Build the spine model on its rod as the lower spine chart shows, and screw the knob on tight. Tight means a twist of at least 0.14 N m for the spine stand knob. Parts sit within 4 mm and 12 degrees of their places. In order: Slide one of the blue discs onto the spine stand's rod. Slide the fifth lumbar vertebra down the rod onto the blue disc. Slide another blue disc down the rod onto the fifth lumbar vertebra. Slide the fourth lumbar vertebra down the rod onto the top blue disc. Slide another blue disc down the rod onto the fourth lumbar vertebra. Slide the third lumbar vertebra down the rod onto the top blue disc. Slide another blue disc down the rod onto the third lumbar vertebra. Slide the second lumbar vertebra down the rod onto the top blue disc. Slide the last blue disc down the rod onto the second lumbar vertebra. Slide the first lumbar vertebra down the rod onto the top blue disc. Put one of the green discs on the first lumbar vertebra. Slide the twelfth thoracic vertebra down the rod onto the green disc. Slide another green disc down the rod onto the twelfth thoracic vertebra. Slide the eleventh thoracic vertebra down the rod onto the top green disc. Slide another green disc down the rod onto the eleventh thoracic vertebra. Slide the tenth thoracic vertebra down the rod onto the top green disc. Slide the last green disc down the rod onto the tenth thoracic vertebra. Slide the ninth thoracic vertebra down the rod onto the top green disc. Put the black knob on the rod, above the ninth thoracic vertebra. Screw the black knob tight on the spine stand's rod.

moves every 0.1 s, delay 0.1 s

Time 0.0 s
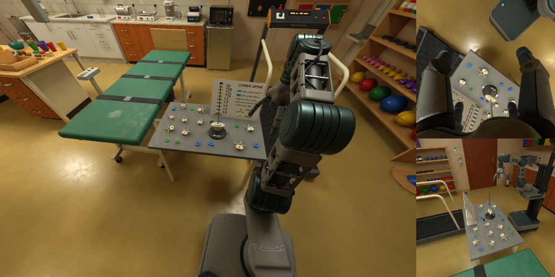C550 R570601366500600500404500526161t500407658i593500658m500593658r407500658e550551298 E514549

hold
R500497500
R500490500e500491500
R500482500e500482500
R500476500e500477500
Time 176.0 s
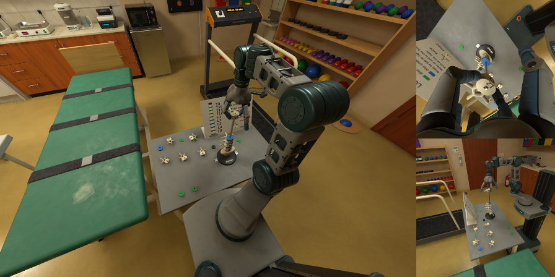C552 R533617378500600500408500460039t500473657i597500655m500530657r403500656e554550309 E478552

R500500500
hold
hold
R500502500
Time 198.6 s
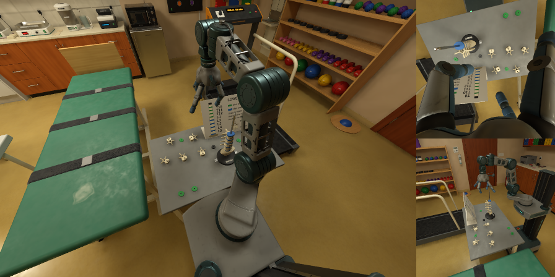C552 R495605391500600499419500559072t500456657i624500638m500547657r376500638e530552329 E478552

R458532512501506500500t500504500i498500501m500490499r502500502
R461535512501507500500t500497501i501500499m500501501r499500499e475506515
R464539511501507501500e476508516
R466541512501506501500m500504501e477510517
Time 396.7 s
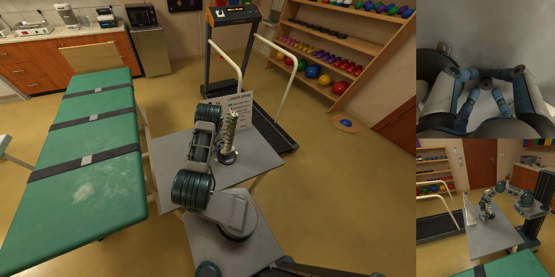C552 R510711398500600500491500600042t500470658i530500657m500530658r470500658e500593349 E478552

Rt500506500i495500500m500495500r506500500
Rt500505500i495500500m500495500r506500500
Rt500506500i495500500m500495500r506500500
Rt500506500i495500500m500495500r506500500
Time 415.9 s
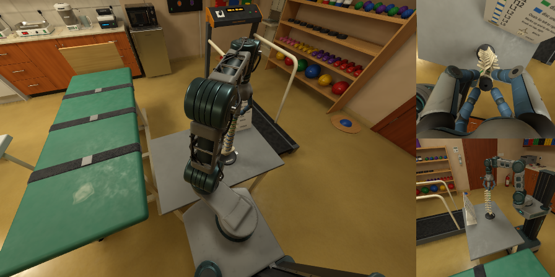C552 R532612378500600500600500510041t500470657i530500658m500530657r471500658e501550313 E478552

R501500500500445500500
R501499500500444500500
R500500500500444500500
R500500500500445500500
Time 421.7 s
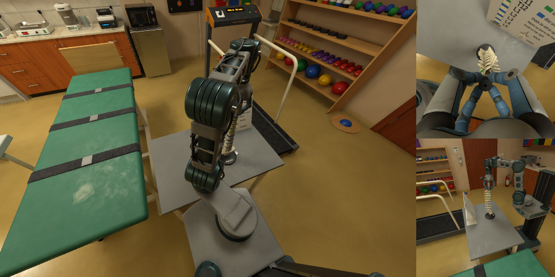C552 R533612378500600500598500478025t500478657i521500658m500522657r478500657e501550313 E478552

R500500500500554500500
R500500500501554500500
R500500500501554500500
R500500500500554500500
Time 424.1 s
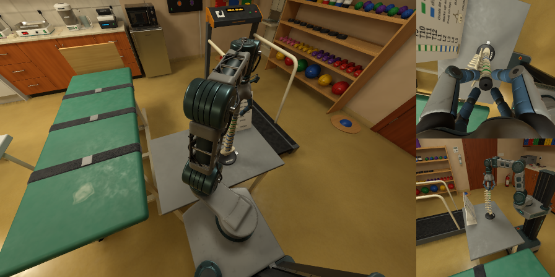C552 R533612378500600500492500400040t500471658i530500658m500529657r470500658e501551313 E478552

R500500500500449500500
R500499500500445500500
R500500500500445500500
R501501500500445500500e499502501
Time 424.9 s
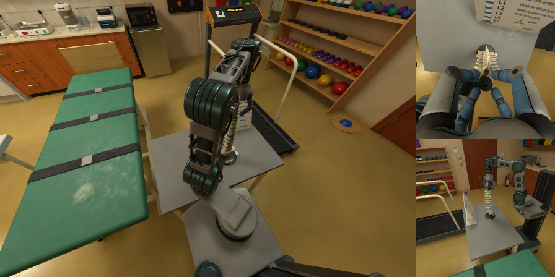C552 R533612378500600500600500499040t500471658i529500657m500529657r470500658e501550313 E478552

R500500500500445500500
R500500500500444500500
R500500500500444500500
R500500500500444500500
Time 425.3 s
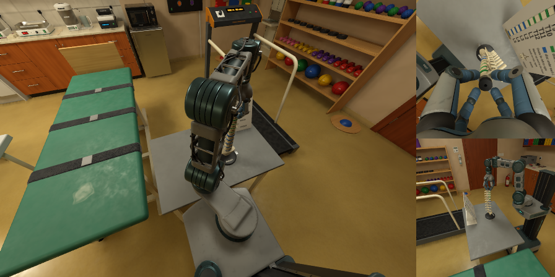C552 R533612378500600500576500565040t500471658i529500657m500529657r470500658e501550313 E478552

R500500500499445500500
R500500500499445500500
R500500500500444500500
R500500500500444500500
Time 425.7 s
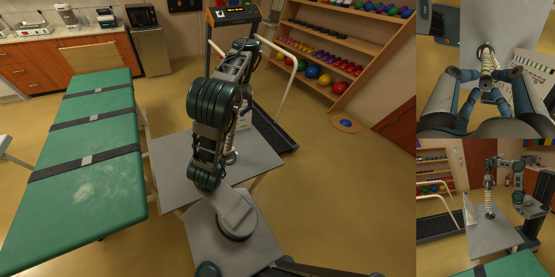C552 R533612378500600500506500600040t500471658i529500657m500529657r470500658e502550313 E478552

R500500500500445500500
R499500500500445500500e498500500
R500500500500444500500
R500500500500444500500
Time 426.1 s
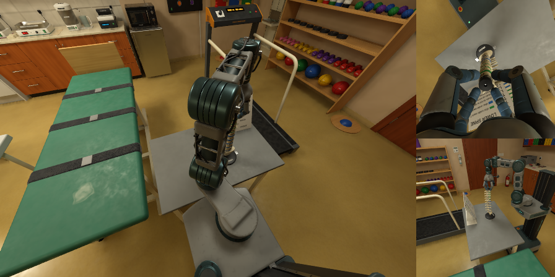C552 R532612378500600500432500573040t500471658i529500657m500529657r470500658e502550313 E478552

R501500501500444500500
R500500500500444500500
R499500499501445500500
R499500500501445500500
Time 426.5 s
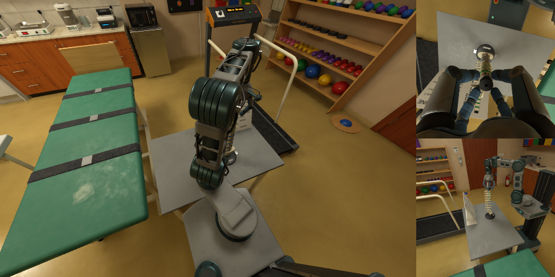C552 R532612378500600500400500501040t500471658i529500657m500529657r470500658e504549312 E478552

R500500500500446500500
R500500500500453500500
R500500500500463500500
R500500500500479500500
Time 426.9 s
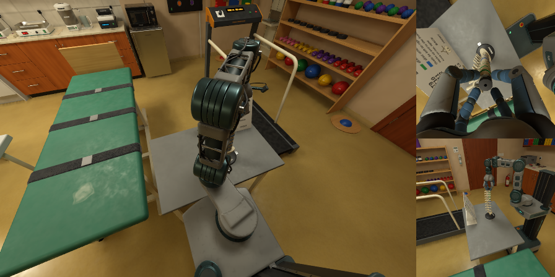C552 R533612378500600500424500435040t500471658i529500657m500529657r470500658e505549311 E478552

R500500499500492500500
hold
hold
hold
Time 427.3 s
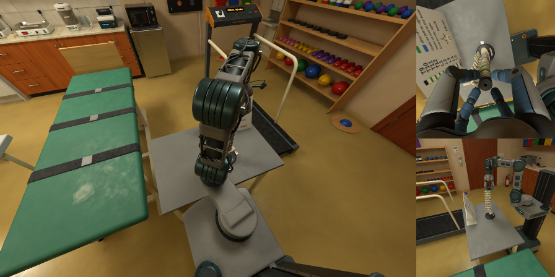C552 R533612378500600500433500425040t500471658i529500657m500529657r470500658e505549311 E478552

Rt500506500i495500500m500495500r505500500
hold
Rt500506500i495500500r505500500
Rt500506500i495500500m500495500r505500500
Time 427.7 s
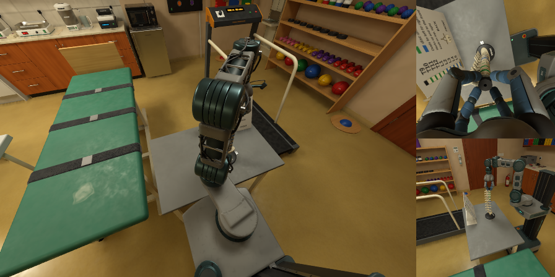C552 R533612378500600500433500426030t500476658i524500657m500525657r475500658e505549311 E478552

Rt500501500i495500500m500495500r505500500
R500500500i498500500m500495500r505500500
Rt500502499m500499500r501500499
Rt500507498i494500497m500496498r506500497
R500501500500504500500t500510496i489500495m500492496r510500495
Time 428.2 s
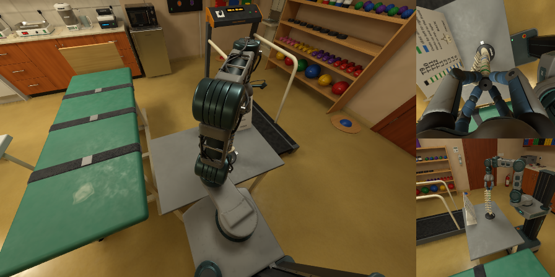C552 R533612378500600500433500426026t500478658i523500658m500522658r477500658e505549311 E478552

R500501500500512500500t500511496i486500494m500488494r513500494
R500500500500525500500
R500500500500540500500
R500500500500550500500t500509496
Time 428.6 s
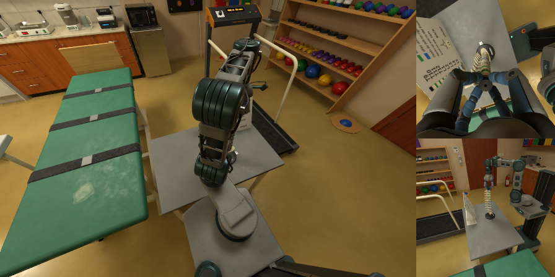C552 R533612378500600500416500445024t500479658i522500657m500521657r478500657e505549311 E478552

R500500500500553500500
R500500500500554500500
R499500500500554500500
R500500500500554500500
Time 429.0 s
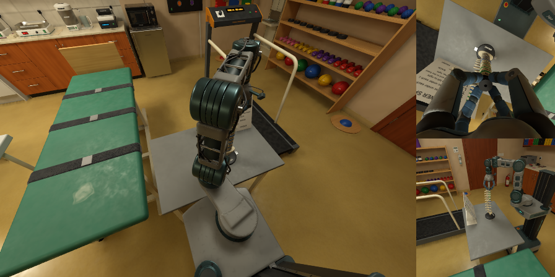C552 R533612378500600500402500519024t500479658i522500657m500521657r478500657e503549312 E478552

R500500500500554500500
R500499500500554500500
R500499500500554501500
R500500500500554501500
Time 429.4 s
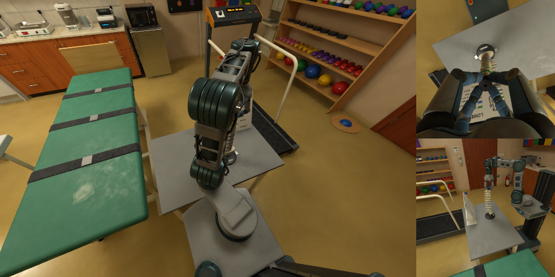C552 R533612378500600500444500583024t500479658i522500657m500521657r478500657e503550312 E478552

R500500500500554500500
R500500500500554500500
R500500500500554500500
R500500500500546500500
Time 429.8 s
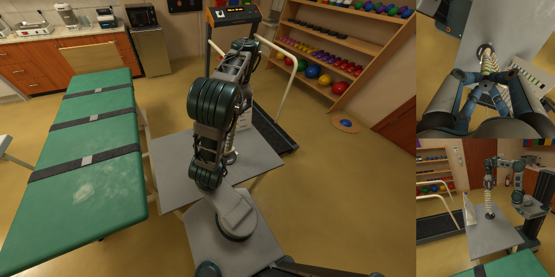C552 R533613378500600500519500598024t500479658i522500657m500521657r478500657e502550313 E478552

R500500500500533500500
R500500500500530500500
R500500500500540500500
R500500500500550500500
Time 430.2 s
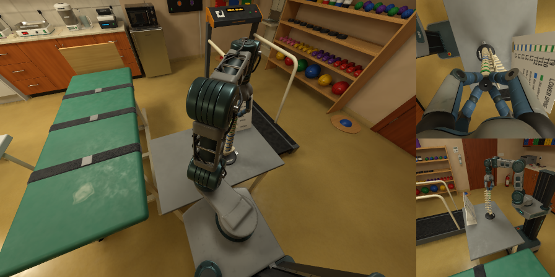C552 R533613378500600500566500575024t500479658i522500657m500521657r478500657e502550313 E478552

R500500500500554500500
R500500500500554500500
R500500500501554500500
R500499500501554500500
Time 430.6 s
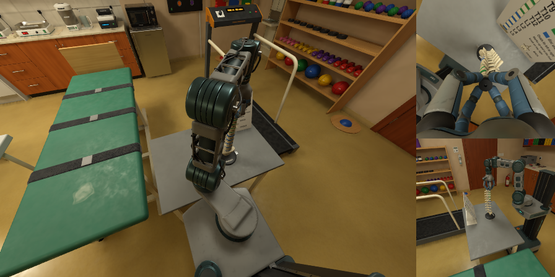C552 R533613378500600500600500507024t500479658i522500657m500521657r478500657e501550313 E478552

R500499500500554500500
R500500500500554500500
R500500500500554500500
R500499500500554500500
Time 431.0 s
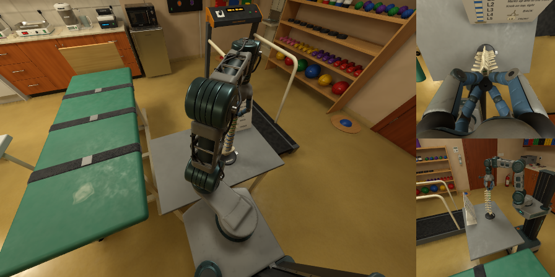C552 R533613378500600500576500435024t500479658i522500658m500522657r478500657e501550313 E478552

R500500500500554500500
R500500500500554500500
R500499500500554500500e497503502
R500499500500542500500
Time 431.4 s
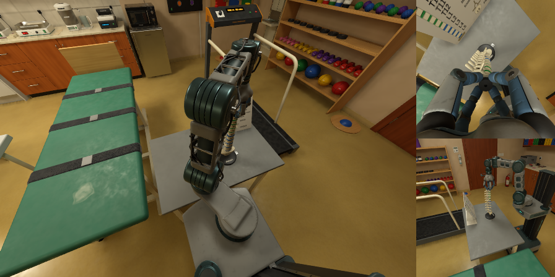C552 R533613378500600500498500400024t500479658i522500658m500522657r478500657e501551313 E478552

R500499500500521500500
R500499500500506500500
R500499500
hold
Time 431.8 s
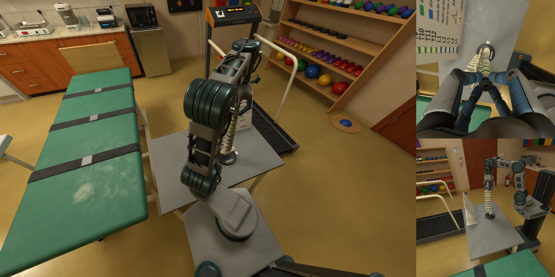C552 R533613378500600500479500402024t500479658i522500658m500522657r478500657e500551313 E478552

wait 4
R500498500
hold
hold
Rt500507497i490500495m500490495r509500496
Rt500502499i497500499m500497499r503500499
Rt500499500i501500500m500501500r499500500
Rt500497500i503500500m500503500r497500500
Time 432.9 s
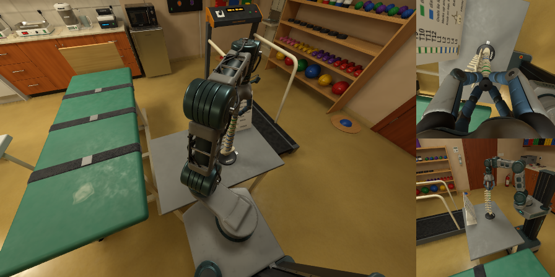C552 R533612378500600500479500402026t500478658i523500658m500523658r477500658e500551313 E478552

Rt500495500i505500500m500505500r495500500
R500500500t500492499i507500499m500508499r492500499
Rt500494500i505500500m500505500r495500500
Rt500497500
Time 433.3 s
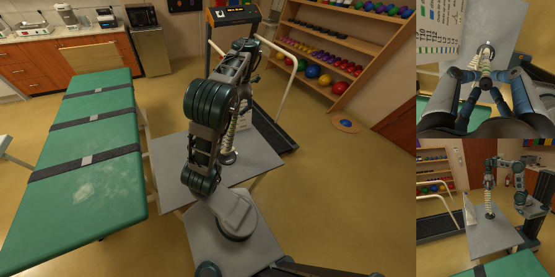C552 R533612378500600500479500402040t500471658i529500658m500529657r471500657e500551313 E478552

R500500500500498500500
R500500500500486500500
R500500500500472500500
R500500500500458500500
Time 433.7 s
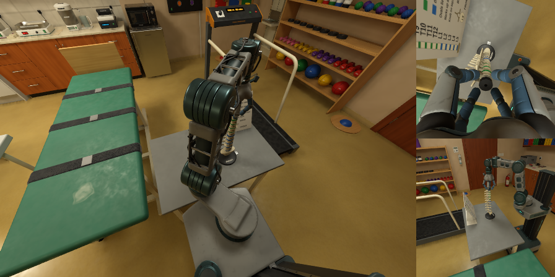C552 R533612378500600500499500400041t500470658i530500658m500530657r470500657e501551313 E478552

R500500500500449500500
R500500500500445500500
R500500500500445500500
R500500500500445500500
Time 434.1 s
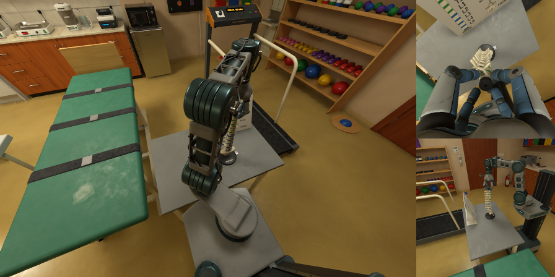C552 R533612378500600500568500427041t500470658i530500658m500530657r470500658e501551313 E478552

R500500500500444500500
R500500500500444500500
R500500500500444500500
R500500500500445500500
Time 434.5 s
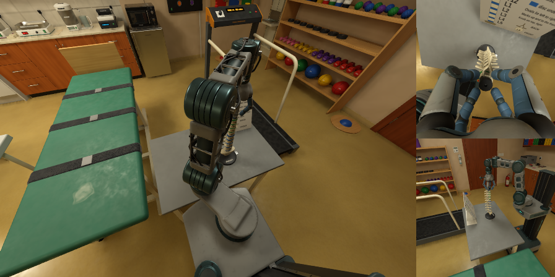C552 R532612378500600500600500499041t500470658i530500658m500530657r470500658e501551313 E478552

R500500500500445500500
R500500500500444500500
R500500500500444500500
R501500500500444500500
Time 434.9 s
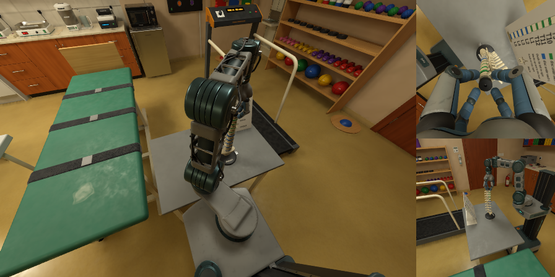C552 R532612378500600500569500572041t500470658i530500658m500530657r470500658e501550313 E478552

R501500500500445500500
R500500500500445500500
R500501500500444500500
R500500500500444500500
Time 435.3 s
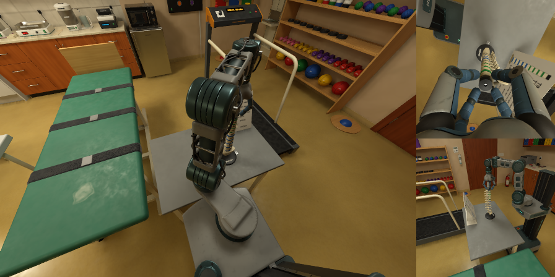C552 R532612378500600500496500600041t500470658i530500658m500530657r470500658e502550313 E478552

R500500500500445499500
R500500500500445499500
R500500500500444500500
R501500500500444500500
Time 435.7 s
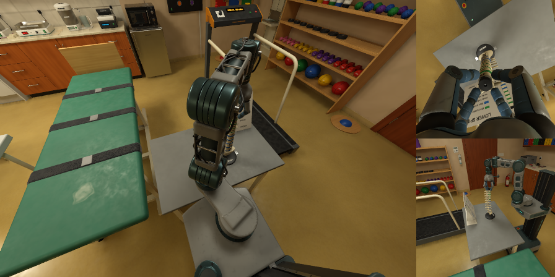C552 R533612378500600500425500566041t500470658i530500658m500530657r470500658e503550312 E478552

R501500500500444500500e499500501
R499500500500444500500e499500501
R498500500500445500500
R500500500500445500500
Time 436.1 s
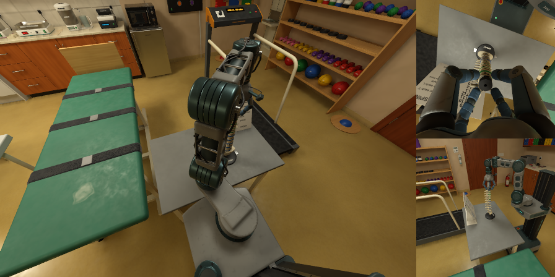C552 R533613378500600500402500482041t500470658i530500658m500530657r470500658e503550312 E478552

R500500500500446500500
R500499500500453499500
R500499500500463499500
R500500499500478500500
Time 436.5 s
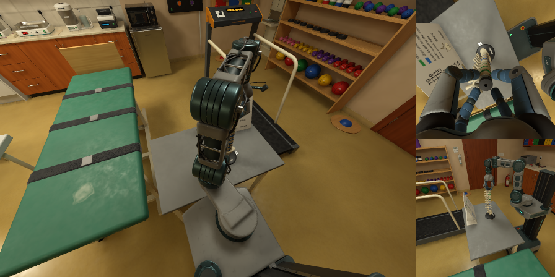C552 R533612378500600500431500428041t500470658i530500658m500530657r470500658e504549312 E478552

hold
hold
hold
hold
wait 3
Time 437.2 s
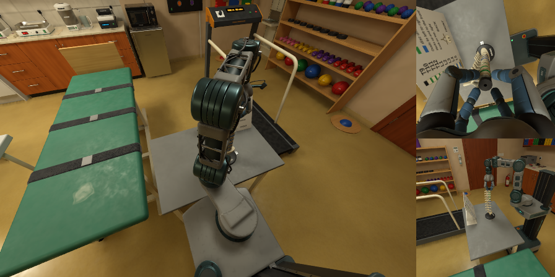C552 R533612378500600500433500426041t500470658i530500658m500530657r470500658e504549311 E478552

Rt500506500i494500500m500495500r505500500
hold
Rt500506500i494500500m500495500r505500500
Rt500506500i494500500m500495500r505500500
Rt500506500i494500500m500495500r505500500
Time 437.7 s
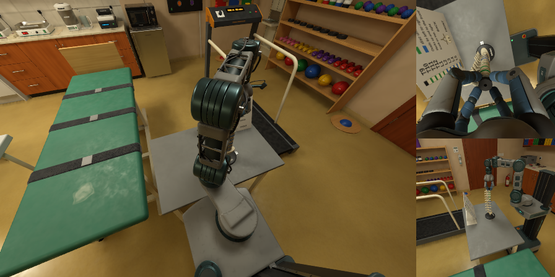C552 R533612378500600500433500426029t500477658i524500658m500524657r476500658e504549311 E478552

Rt500501499i499500499m500495500r505500500
Rm500498500r500500499
Rt500506498i493500497m500496498r505500498
R500501500500504500500t500510497i487500496m500492496r509500496
R500501500500512500500t500509497i488500496r510500496
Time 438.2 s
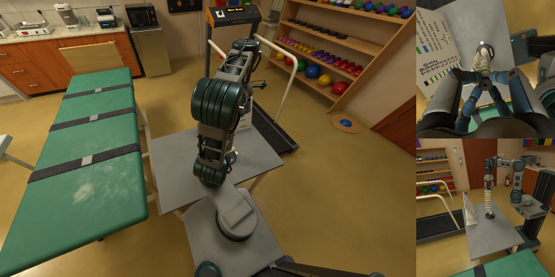C552 R533612378500600500433500426025t500478658i523500658m500522658r477500658e504549312 E478552

R500501500500525500500m500492496
R499501500500540500500t500508497i488500495m500491496r511500496
R499500500500550500500t500509496i487500494m500489495r512500495
R500500500500553500500t500510495i486500493m500488494r513500494
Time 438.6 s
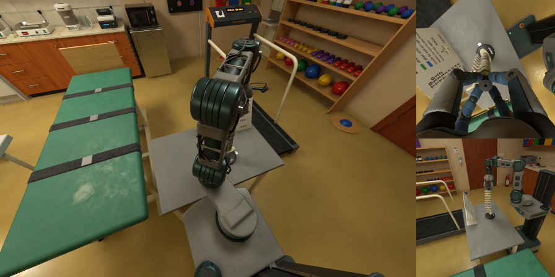C552 R533613378500600500408500461024t500479658i522500658m500522657r478500658e504549312 E478552

R500500500500554500500
R500500500500554500500t500510496
R500500500500554500500m500488495
R500500501500554500500
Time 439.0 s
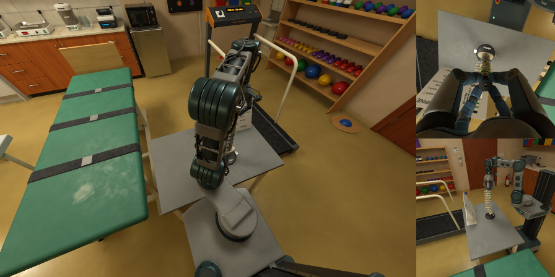C552 R533613378500600500411500546024t500479658i522500658m500521657r478500657e503550312 E478552

R500500500500554500500
R500500500500554500500
R500500500500554500500
R500500500500555500500
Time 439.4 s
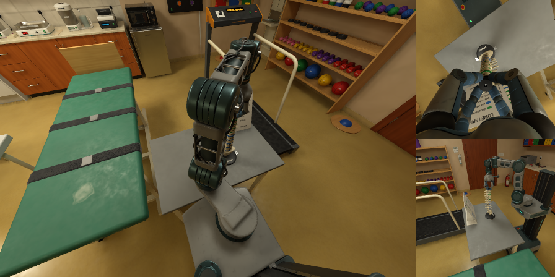C552 R533613378500600500460500592025t500479658i521500657m500522658r478500657e502550313 E478552

R500500500500555500500i488500495m500487494
R500500501501555500500
R501500502501548500500
R501500501500535500500
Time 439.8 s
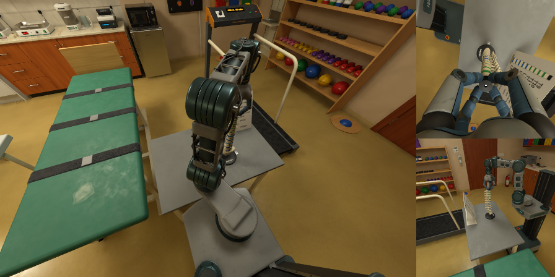C552 R532613378500600500535500594025t500479658i521500657m500523658r478500657e502550313 E478552

R500500501500532500500
R501500501500541500500
R501500501500551500500
R501501501500555500500
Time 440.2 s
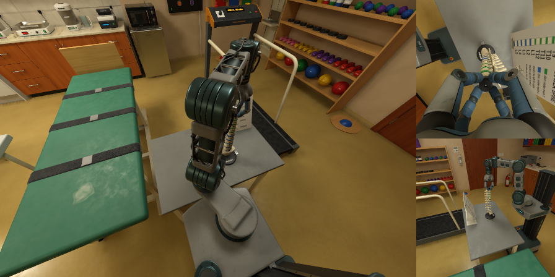C552 R532613378500600500578500562025t500480658i521500658m500523658r478500657e501550313 E478552

R501500500501555500500t500509496m500485493
R501500500501555500500
R501500500500556500500
R500500500500556500500
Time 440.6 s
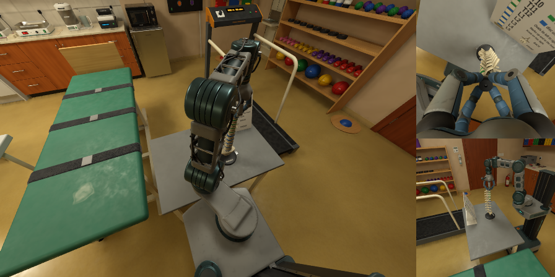C552 R532613378500600500599500489024t500480658i521500658m500523658r478500657e501550313 E478552

R500500500500555500500
R500500499500555500500
R500500500500555500500
R500500500500555500500
